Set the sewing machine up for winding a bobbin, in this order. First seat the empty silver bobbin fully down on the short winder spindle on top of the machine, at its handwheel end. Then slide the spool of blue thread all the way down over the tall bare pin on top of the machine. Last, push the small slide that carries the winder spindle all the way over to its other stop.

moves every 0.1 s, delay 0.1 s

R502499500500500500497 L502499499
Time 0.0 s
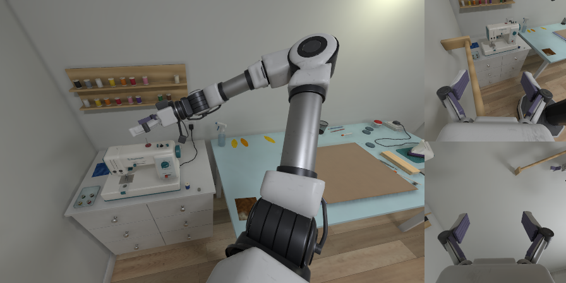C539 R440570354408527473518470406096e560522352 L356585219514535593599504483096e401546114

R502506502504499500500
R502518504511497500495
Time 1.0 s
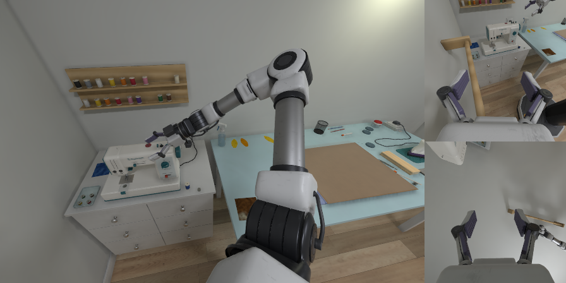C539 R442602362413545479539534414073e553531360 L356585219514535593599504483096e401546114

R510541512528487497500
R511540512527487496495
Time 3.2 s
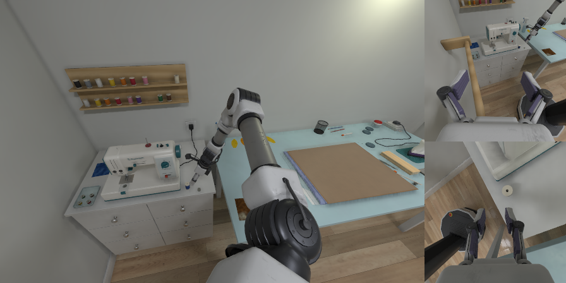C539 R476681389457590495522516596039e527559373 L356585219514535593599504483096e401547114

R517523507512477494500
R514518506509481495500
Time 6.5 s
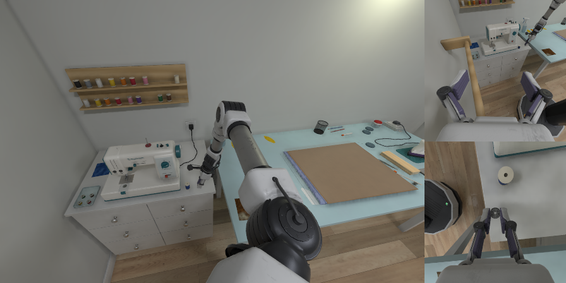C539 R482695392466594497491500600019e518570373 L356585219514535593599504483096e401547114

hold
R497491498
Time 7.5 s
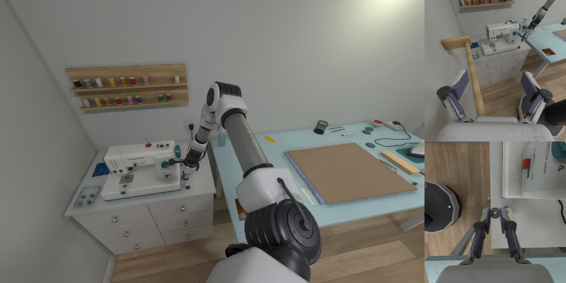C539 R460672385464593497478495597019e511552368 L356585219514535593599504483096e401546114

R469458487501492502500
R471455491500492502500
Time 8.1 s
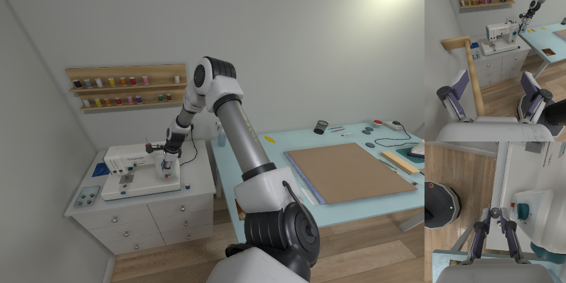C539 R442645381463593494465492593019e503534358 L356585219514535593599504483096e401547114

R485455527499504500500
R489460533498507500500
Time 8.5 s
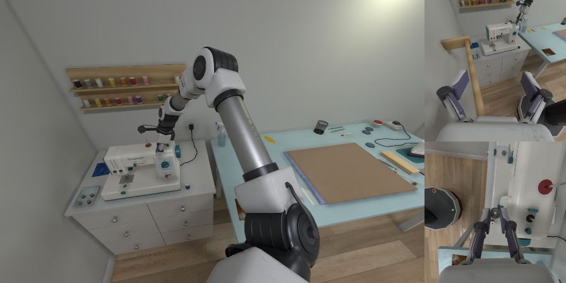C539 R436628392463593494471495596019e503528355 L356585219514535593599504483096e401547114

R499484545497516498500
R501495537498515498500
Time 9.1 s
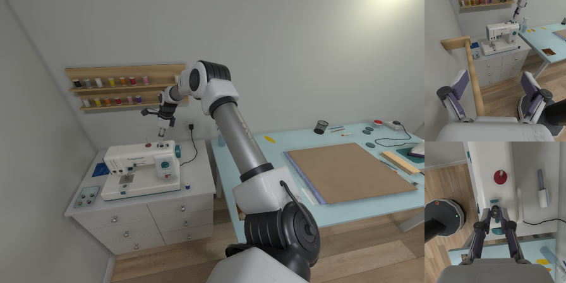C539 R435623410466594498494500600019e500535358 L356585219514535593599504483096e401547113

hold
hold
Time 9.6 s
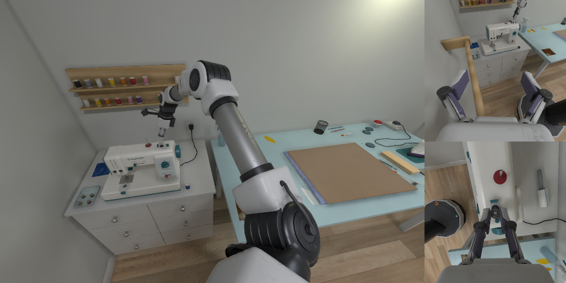C539 R435623411466594498494500600019e500535358 L356585219514535593599504483096e401547113

hold
hold
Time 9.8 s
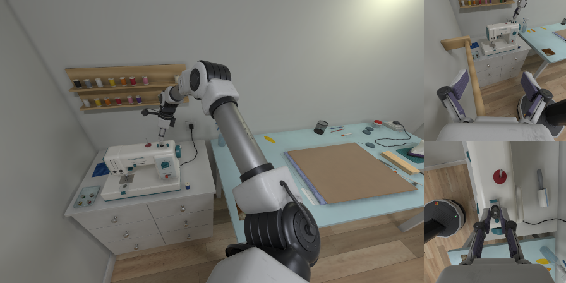C539 R435623411465594498494500600019e500535358 L356585219514535593599504483096e401547113

R501505499
R500510498
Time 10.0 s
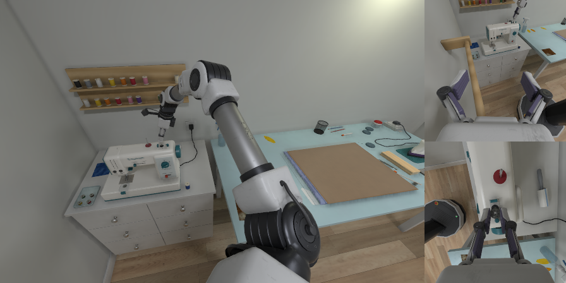C539 R435623411465594498494500600019e500535358 L356585219514535593599504483096e401547113

R500512499
R501510499
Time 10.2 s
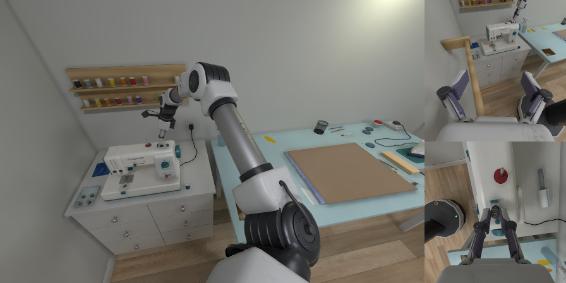C539 R435626410466594498494500600019e499536358 L356585219514535593599504483096e401547113

R502509499
R502509499
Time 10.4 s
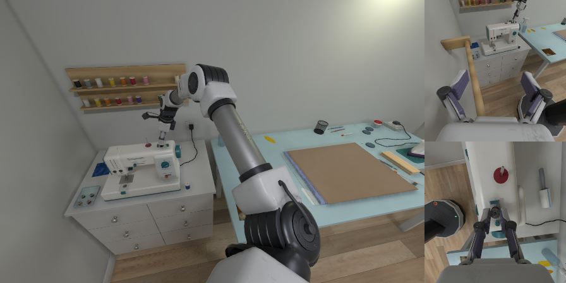C539 R435628410466594498494500600019e499538358 L356585219514535593599504483096e401547113

R501510499
R500510499
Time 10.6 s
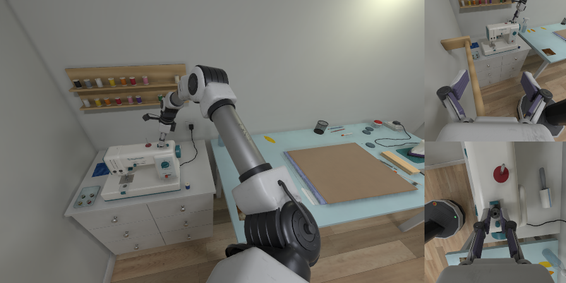C539 R435630410465594499494499600019e498538359 L356585219514535593599504483096e401547113

hold
R501502499
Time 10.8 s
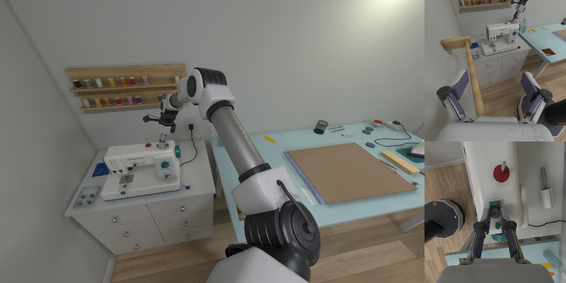C539 R435632410466594498494499600019e497540359 L356585219514535593599504483096e401547113

hold
hold
R501501499499500499516
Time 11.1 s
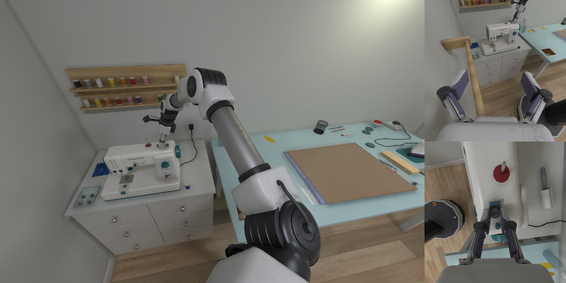C539 R435632410465594499494499600019e497540359 L356585219514535593599504483096e401547114

hold
R501501499500500500500
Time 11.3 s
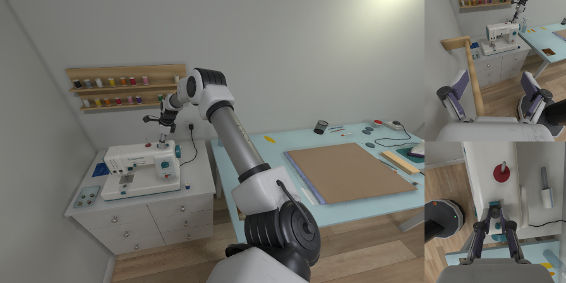C539 R435632410466594498494500600025e497540359 L356585219514535593599504483096e401547114

hold
R502493500
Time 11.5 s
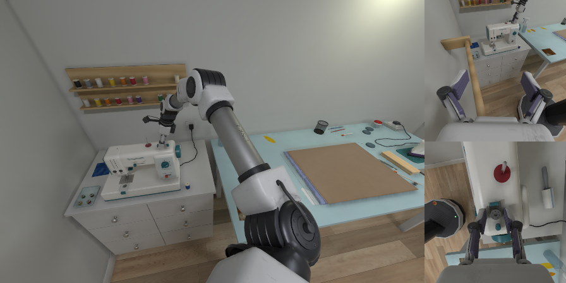C539 R435632410466594498494500600035e497540359 L356585219514535593599504483096e401547113

R502484500
R501480499501498501500
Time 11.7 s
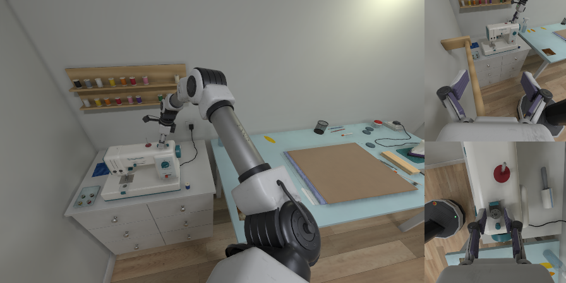C539 R435631410466594498494500600035e497540359 L356585219514535593599504483096e401547113

R500483496504492502500
R498487491506487503505
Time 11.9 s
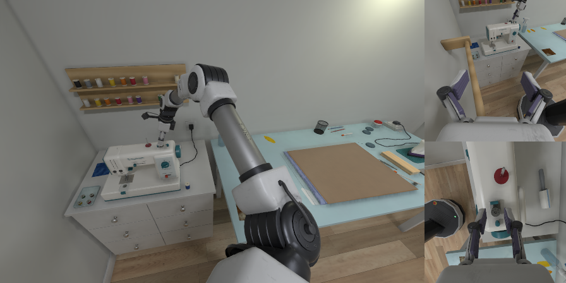C539 R435627410465594499492498600035e498537358 L356585219514535593599504483096e401547113

R497488484507484503500
R496492475507483502500
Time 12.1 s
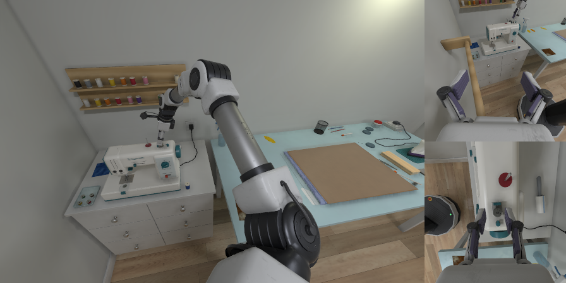C539 R434624408463593499482493598040e500535358 L356585219514535593599504483096e401547113

R496499466506482502500
R499509458504483501500
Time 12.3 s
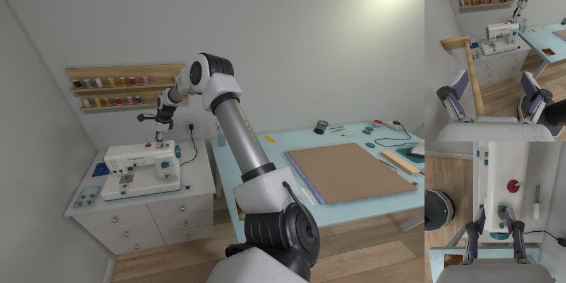C539 R433623402462593500470488595040e501531356 L356585219514535593599504483096e401547113

R503519453502487501500
R507529455501492501500
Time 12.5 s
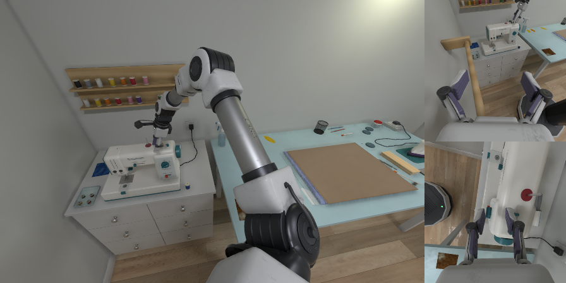C539 R432626394462592498459485590040e501528354 L356585219514535593599504483096e401547114

R512538461499498501505
R518543469497503500503
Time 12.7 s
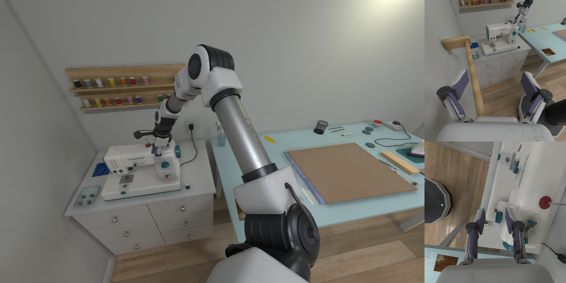C539 R434632385461592497455484588040e500526353 L356585219514535593599504483096e401547114

R523546476495508499500
R526547484494512498500
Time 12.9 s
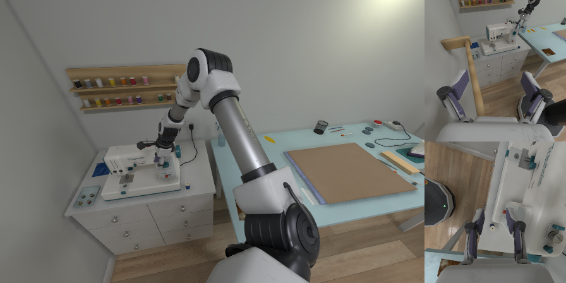C539 R437641379461592496458486590043e500528354 L356585219514535593599504483096e401547114

R529547493493514497500
R529545502493516497500
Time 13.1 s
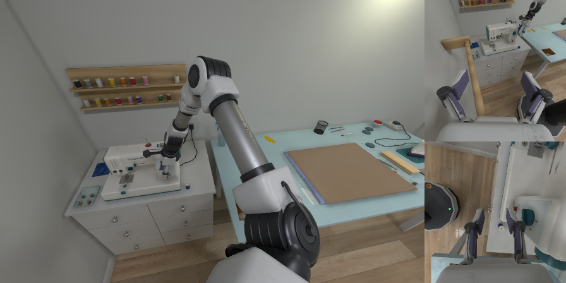C539 R442651376462593496467491594043e499533356 L356585219514535593599504483096e401547114

R529545510493517498505
R528544517494517498500
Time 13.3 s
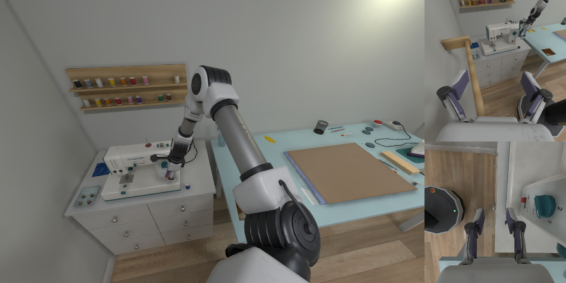C539 R448661377464593495478496597043e501539360 L356585219514535593599504483096e401547114

R528544522495516498500
R526542526498515498497
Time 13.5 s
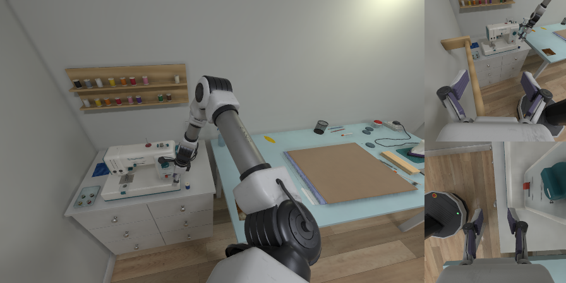C539 R454670380464593495489501599048e502546364 L356585219514535593599504483096e401547114

R524541529500513498500
R520535529502510498500
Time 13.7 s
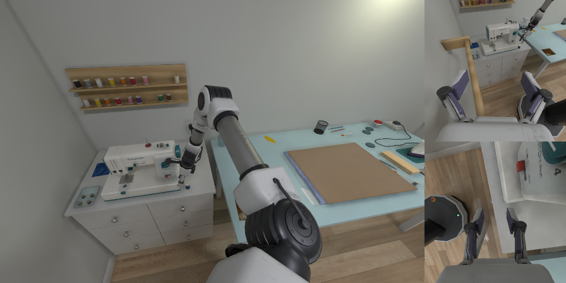C539 R459679386465594497500503600045e503554367 L356585219514535593599504483096e401547113

R514527525503507499500
R508517518
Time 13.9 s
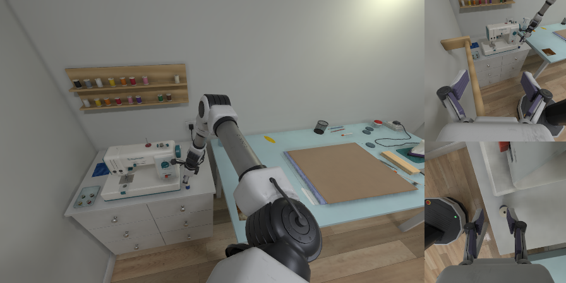C539 R462686392466594500506502600045e503561368 L356585219514535593599504483096e401547113

R503507509
R500500502501501500500
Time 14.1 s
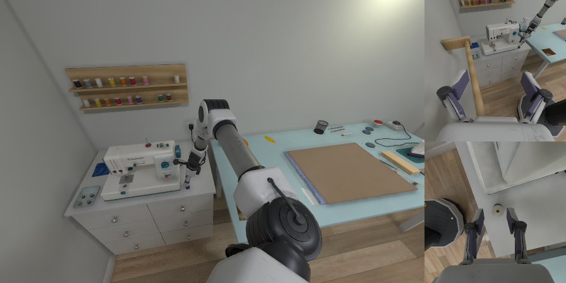C539 R464689395466594502508501600045e503566369 L356585219514535593599504483096e401547113

hold
hold
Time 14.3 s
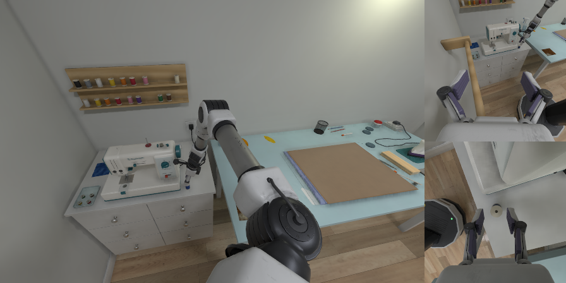C539 R464689395466594502509501600045e503566369 L356585219514535593599504483096e401547113

hold
hold
R501509500500499500500
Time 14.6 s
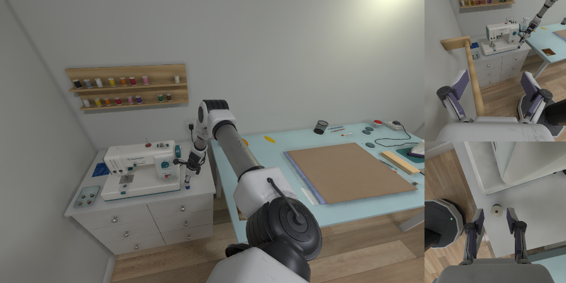C539 R463689396466594503509500600045e503566369 L356585219514535593599504483096e401547114

R501518501
R501523501501499501500
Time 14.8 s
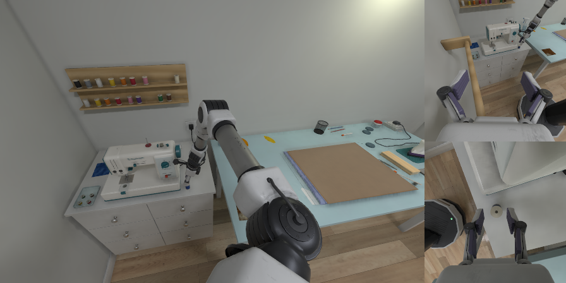C539 R463690396466594503509500600045e502567369 L356585219514535593599504483096e401547114

R501521500
R502517500
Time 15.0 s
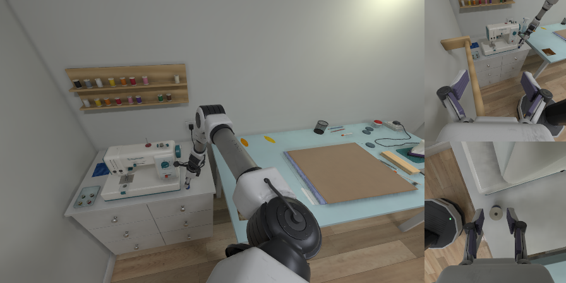C539 R463695396466594502508500600045e500572368 L356585219514535593599504483096e401547114

R501511500
R502506499500500500500
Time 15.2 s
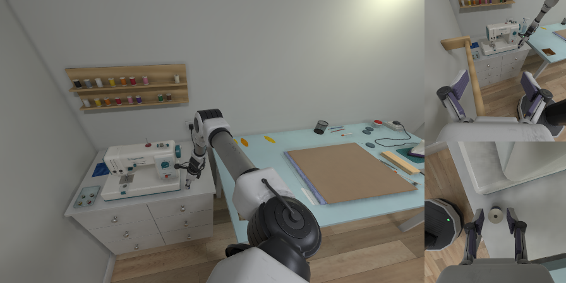C539 R463699396466594503508500600045e498576368 L356585219514535593599504483096e401547113

hold
hold
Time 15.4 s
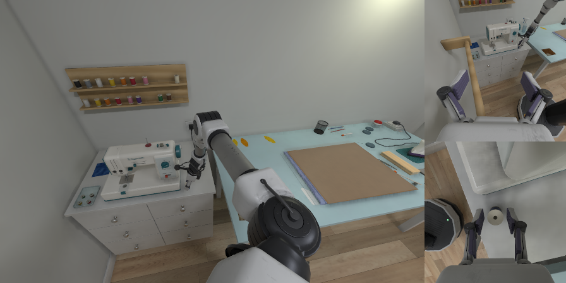C539 R463701396466594503508500600045e498577368 L356585219514535593599504483096e401547113

R501499499500500500474
hold
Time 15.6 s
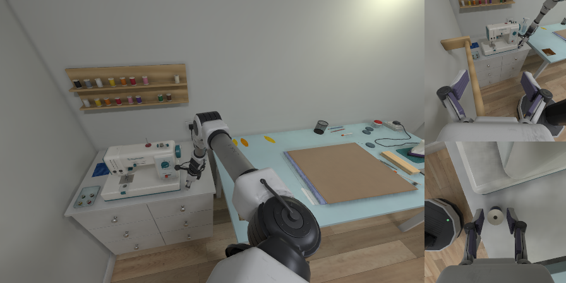C539 R464701396466594503508500600045e498577368 L356585219514535593599504483096e401547113

hold
hold
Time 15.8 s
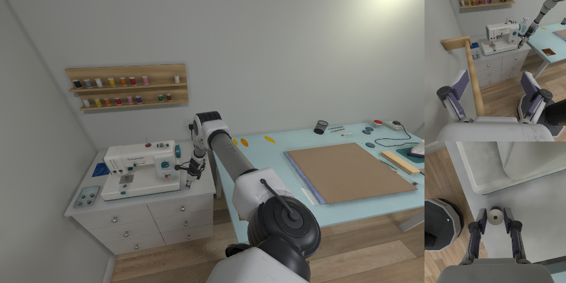C539 R463701396466594503508500600028e498577368 L356585219514535593599504483096e401547113

R501498500
R501488500
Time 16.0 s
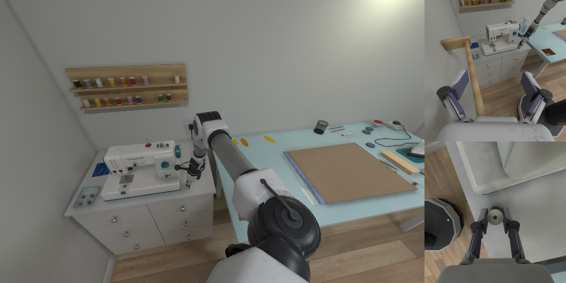C539 R464701396466594503508500600027e498577368 L356585219514535593599504483096e401547113

R501478499
R501475499
